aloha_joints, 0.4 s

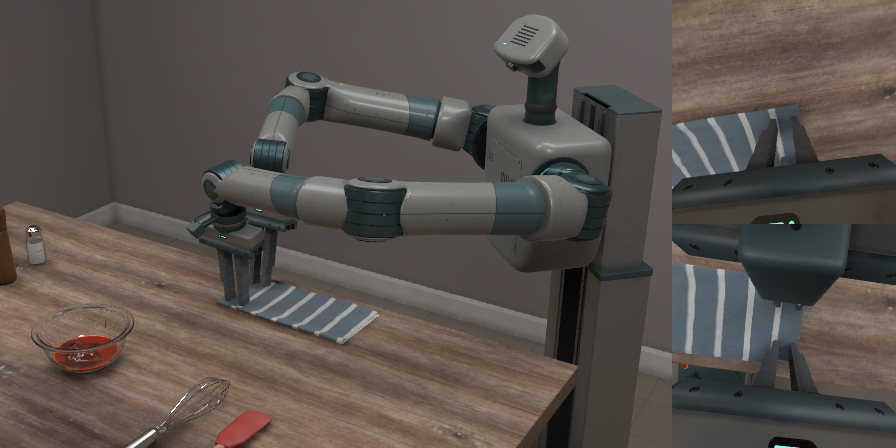R joints 102 21 -100 96 -85 73 -151, 644 -21 18, 13 13 -98, 71 -70 0, 18. L joints 100 16 -102 72 -72 81 99, 700 41 16, -5 -11 -99, 71 -70 4, 24. Torso joints 633. Camera 856 1739 888, -19 -90 -39, -98 21 0
[1.748, 0.272, -1.778, 1.249, -1.254, 1.416, 1.721, 0.19, 1.774, 0.373, -1.751, 1.669, -1.486, 1.279, -2.643, 0.14, 0.633]

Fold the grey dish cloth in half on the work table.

[1.743, 0.272, -1.780, 1.248, -1.257, 1.411, 1.721, 0.19, 1.779, 0.356, -1.766, 1.645, -1.427, 1.359, -2.666, 0.14, 0.633]
